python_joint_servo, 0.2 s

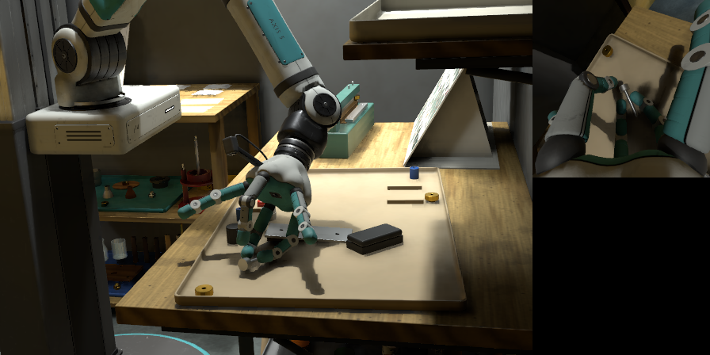R joints 22 44 103 -68 58 -41, 481 -387 37, -27 -74 -62, 21 58 -79, 30, tips 0 -23 147, 112 -37 129, 13 19 147, -14 18 147, -110 -36 132. Torso joints 563. Base. Camera 762 -1355 438, -24 93 -29, 97 23 -6
arm.servo_j([0.393, 0.759, 1.797, -1.192, 1.007, -0.711])
arm.gripper.move(0.030)
arm.move_thumb(0.000, -0.023, 0.147)
arm.move_index(0.112, -0.037, 0.129)
arm.move_middle(0.013, 0.019, 0.147)
arm.move_ring(-0.014, 0.018, 0.147)
arm.move_little(-0.110, -0.036, 0.132)
torso.move(0.563)
base.move(0.000, 0.000, 0.000)

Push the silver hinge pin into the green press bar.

arm.servo_j([0.420, 0.717, 1.805, -1.110, 0.932, -0.797])
arm.move_middle(0.014, 0.019, 0.146)
arm.move_ring(-0.014, 0.019, 0.147)
arm.move_little(-0.113, -0.037, 0.129)
